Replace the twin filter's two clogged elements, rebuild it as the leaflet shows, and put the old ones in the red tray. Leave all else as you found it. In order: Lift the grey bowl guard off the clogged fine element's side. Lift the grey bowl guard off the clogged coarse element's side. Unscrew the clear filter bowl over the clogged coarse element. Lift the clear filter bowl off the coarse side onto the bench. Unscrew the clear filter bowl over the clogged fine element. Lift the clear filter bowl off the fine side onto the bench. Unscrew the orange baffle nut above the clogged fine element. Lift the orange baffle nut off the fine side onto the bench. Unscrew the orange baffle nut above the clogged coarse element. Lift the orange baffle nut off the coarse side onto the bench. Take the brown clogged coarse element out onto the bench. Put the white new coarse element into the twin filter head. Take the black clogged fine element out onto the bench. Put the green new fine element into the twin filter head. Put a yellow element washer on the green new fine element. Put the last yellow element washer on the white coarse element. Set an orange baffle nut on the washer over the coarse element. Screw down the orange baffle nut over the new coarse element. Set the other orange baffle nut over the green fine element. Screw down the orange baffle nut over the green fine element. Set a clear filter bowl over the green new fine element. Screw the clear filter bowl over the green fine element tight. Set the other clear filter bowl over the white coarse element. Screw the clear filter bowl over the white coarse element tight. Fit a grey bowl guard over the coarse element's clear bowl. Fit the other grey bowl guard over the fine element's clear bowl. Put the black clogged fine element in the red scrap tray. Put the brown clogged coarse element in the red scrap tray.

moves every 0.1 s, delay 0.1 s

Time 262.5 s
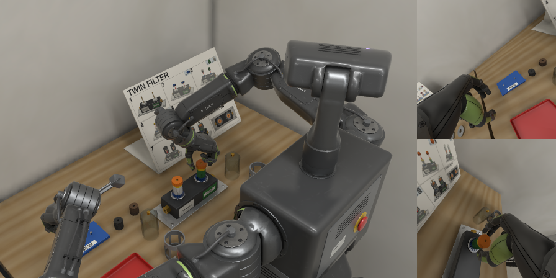C538 R495729508500600500575500566040t515520624i523574626m506574626r490540566l479539560e540648515 L420710425500600500571500430035t515478624i524428625m507428626r490460566l479461560e442663331

R502499500500447500500
R502499501500447500500e524490513
R502499501500447500500
R501499500500448501500
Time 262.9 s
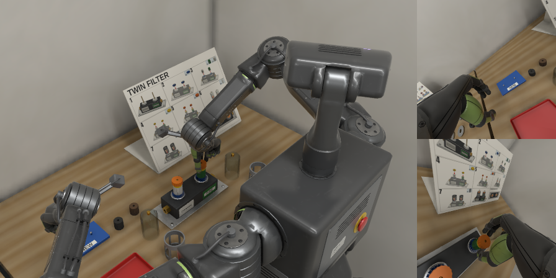C538 R495729508501600500506500600040t515520624i523574626m506574626r490540566l479539560e550643520 L420710425500600500571500430035t515478624i524428625m507428626r490460566l479461560e442663331

R501499500500447501500
R502499500500448500500e545500517
R502499500500448500500e553513519
R501499501500448501500e556519517
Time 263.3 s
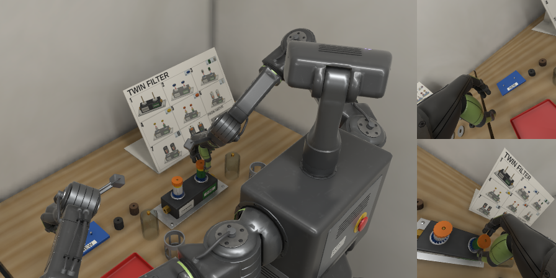C538 R495729508501600500433501575040t515520624i523574626m506574626r490540566l479539560e569643527 L420710425500600500571500430035t515478624i524428625m507428626r490460566l479461560e442663331

R501499502500448501500
R502499502500454501500
R501499501499459501500e512482497
R500499500499467501500
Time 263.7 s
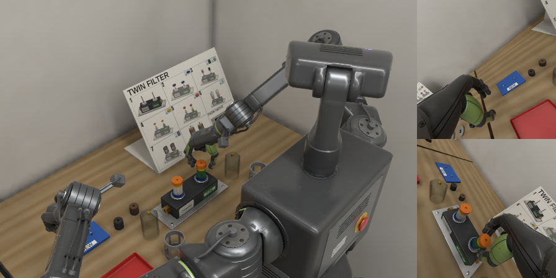C538 R496730508501600500401501514040t515520624i523574626m506574626r490540566l479539560e582642528 L420709426500600500571500430035t515478624i524428625m507428626r490460566l479461560e442663331

R499498501500481501500
R499498501500494501500
R501499501
hold
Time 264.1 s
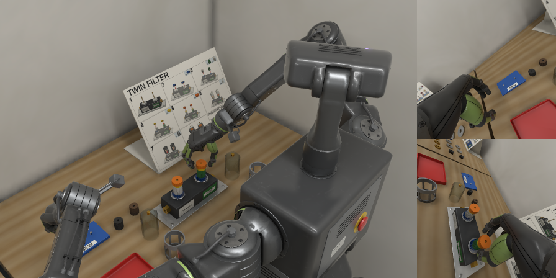C538 R495729508500600500400500497040t515520624i523574626m506574626r490540566l479539560e581638527 L420710425500600500571500430035t515478624i524428625m507428626r490460566l479461560e442663331

Rt500505500i500494500m500495500
hold
Rt500505500i500494500m500495500
Rt500504500i500495500m500495500
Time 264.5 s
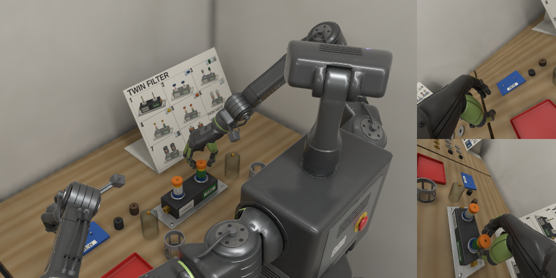C538 R495729508500600500400500497029t515524624i524568626m506569626r490540566l479539560e581638527 L420710425500600500571500430035t515478624i524428625m507428626r490460566l479461560e442663331

Rt500504500i500498500
Rt500505499i500496499m500498499
Rt501513496i499492497m500495497r500500498l500500498
Rt502519494i499489497m500492496r500500497l501500497
R501499499500505500500m500491497
R501499498500519499500t501519494i498489497r500500497l501501497e510527508
R502499499500532500500r500500497e509538509
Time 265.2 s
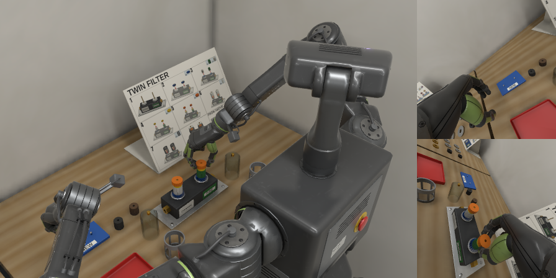C538 R495729508500600500400500504025t515527624i524566625m506567625r491540563l479539557e582643529 L420710425500600500571500430035t515478624i524428625m507428626r490460566l479461560e442663331

R502499501500541500500t504519495m500491497l500500498
R501499501500549500500r500500497l500500498
R500498501500553500500
R500498501500555500500m500492497r499501497l500501498
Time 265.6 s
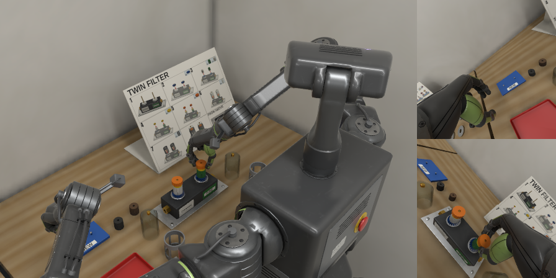C538 R495729508500600499422501562025t515527624i524566625m506566625r491540559l479540554e575652529 L420709425500600500571500430035t515478624i524428625m507428626r490460566l479461560e442663331

R500498501501556500500
R501498501501555500500t502518495i499491497m500493497l500501498e450502485
R501498501500555500500
R501498501500555499500t502517495i499492498m500494498r500502499l500501499e460500482
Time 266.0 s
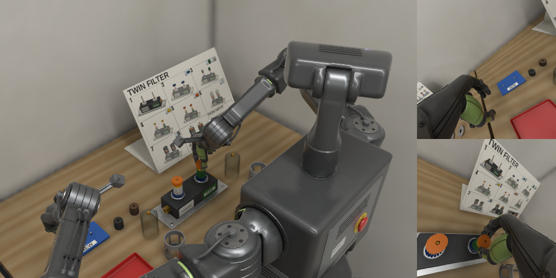C538 R495729508499600500502500600025t515526624i524565625m506566625r490541557l478541551e555655524 L419710425500600500571500430035t515478624i524428625m507428626r490460566l479461560e442663331

R501498501500555499500e461487478
R501498501500555499500e466485478
R501498501500555500500t503519495e474492482
R501497502500556500500
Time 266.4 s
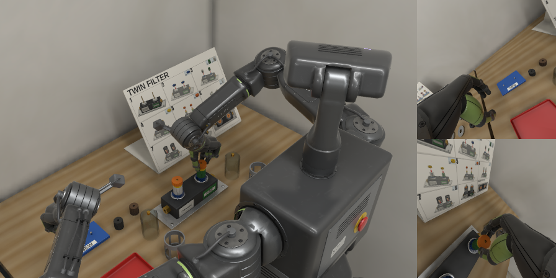C538 R495729508500600500574500568025t514526624i524565625m507566625r490543556l478542551e541651516 L419710425500600500571500430035t515478624i524428625m507428626r490460566l479461560e442663331

R501497502499555500500t504518495
R502498502499555500500
R502498501500555500500t505517495m499493497e499505499
R502497501500555501500t505516496i498493498
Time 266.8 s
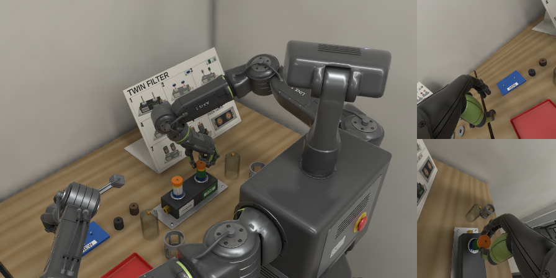C538 R495729508501600500600499503025t514526624i524565625m507566625r490543556l478542551e539656515 L420710425500600500571500430035t515478624i524428625m507428626r490460566l479461560e442663331

R502497501500555501500e513504509
R502497501499556501500t505517496
R502497501499556501500
R502497501500556501500t504518495i499491498
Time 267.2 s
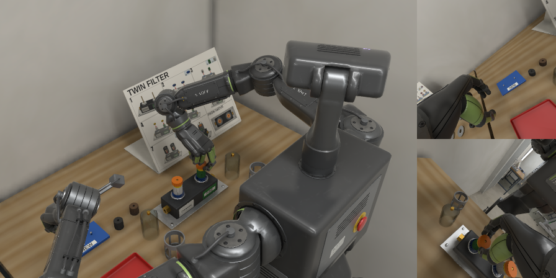C538 R495729508501600500572500430025t515526624i523566625m506566625r490543556l478542551e547658520 L420710425500600500571500430035t515478624i524428625m507428626r490460566l479461560e442663331

R502496501500556501500
R502496500499556501500
R502496500499556501500
R501496500500556501500t504516496i499492497m500494498
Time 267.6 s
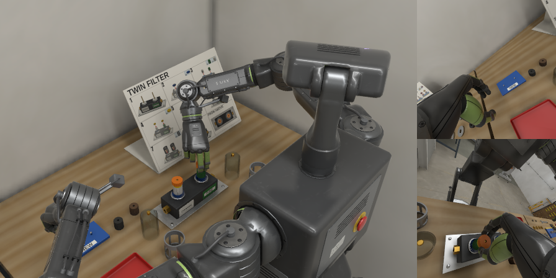C538 R495729508501600500499500400025t515526624i524566626m505566625r490543556l478542551e565657528 L420710425500600500571500430035t515478624i524428625m507428626r490460566l479461560e442663331

R501496500500546502500
R501496500499524502500t504515496
R501496500499508502500
Rt505515496
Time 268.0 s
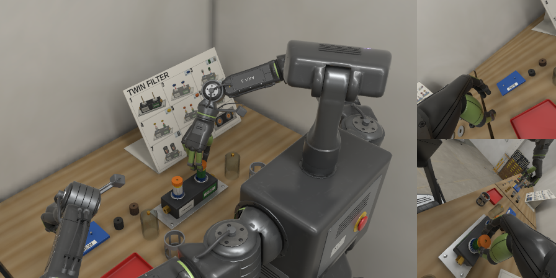C538 R495729508501600500450500413025t515527624i524566625m505567625r490543556l478542551e575655530 L420709425500600500571500430035t515478624i524428625m507428626r490460566l479461560e442663331

Rt505516495
R501496499500499501500t502509498i499495499m500496499
R501496499500498501500t500501500i500499500m500499500
R501496499500494501500t499498500i500502500m500502500
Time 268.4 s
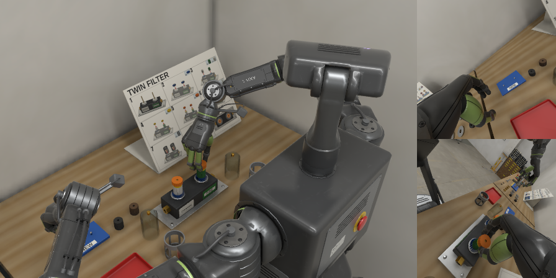C538 R495729508500600500450500413026t515526624i524567625m505567625r490543556l478542551e575655530 L420710426500600500571500430035t515478624i524428625m507428626r490460566l479461560e442663331

R501496500500488501500t500496500i500504500m500504500
R501498500500478500500t500495500i500507500m500506500r500499502l500499501
R500500501501463500500t500495500i500505500m501505500r500499504l501498503
R499500501501451500500t500498500l501498506
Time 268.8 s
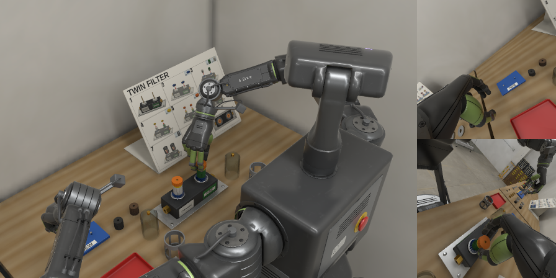C538 R496728508500600500473500404036t515521624i524572626m505573626r490542557l478541552e567658529 L420709425500600500571500430035t515478624i524428625m507428626r490460566l479461560e442663331

R500500500500447500500r500499506l500500504
R501499499500447500500l500499502e453500481
R501499499500447500500r500499505l500500502
R501499500501447500500r500500502
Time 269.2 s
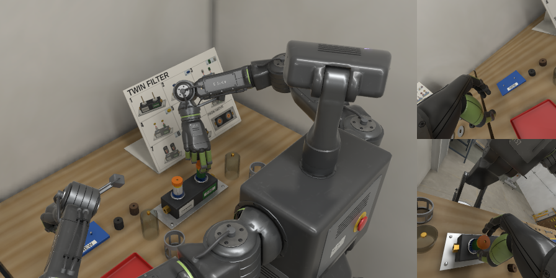C538 R495729508500600500548500412039t514520624i524574625m506574626r490540564l478540557e549659522 L419710426500600500571500430035t515478624i524428625m507428626r490460566l479461560e442663331

R502500500501446500500r500500502l500500502
R502500501501446500500
R501499501501446500500
R501499501501447500500l501500501
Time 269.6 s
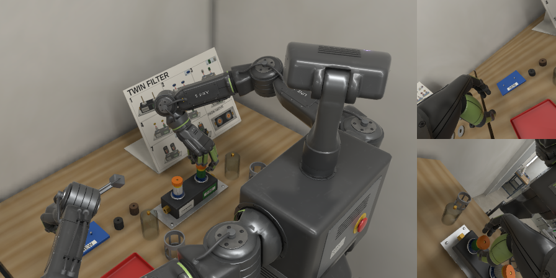C538 R495729508500600500596500472039t514520624i524574625m506574626r490540566l478540559e540656516 L420710425500600500571500430035t515478624i524428625m507428626r490460566l479461560e442663331

R501499500501447500500e494485494
R501499500500447500500
R501499500500447500500
R502500500500447500500
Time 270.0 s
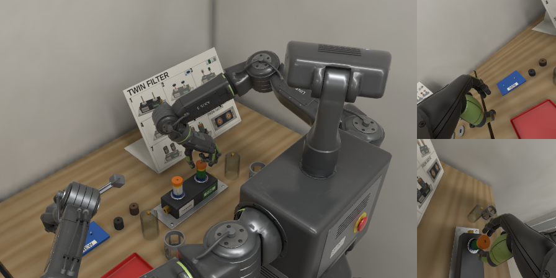C538 R495729508500600500582500557039t514520624i524574625m506574626r490540566l479540559e540650515 L420710425500600500571500430035t515478624i524428625m507428626r490460566l479461560e442663331

R502500500500448500500
R502499500500447500500e518482508
R501499500500447501500
R501499500500448501500
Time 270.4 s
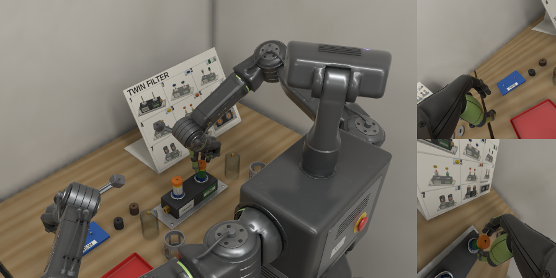C538 R495729508500600500517500598039t515520624i524574625m506574626r490540566l479540559e548643519 L420710425500600500571500430035t515478624i524428625m507428626r490460566l479461560e442663331

R501499500501448501500
R502499500500447501500e541497516
R502499500500447500500e551508520
R502499501500448500500e556519520
